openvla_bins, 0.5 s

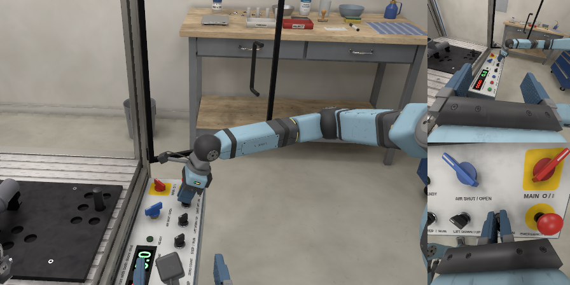R -84 156 1135, -39 82 43, -11 -50 86, 9. L -45 175 529, -14 -44 89, 99 0 15, 94. Camera 1473, 2 -87 -50

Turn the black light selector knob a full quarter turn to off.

129 128 127 130 63 90 0 128 128 128 128 128 128 255
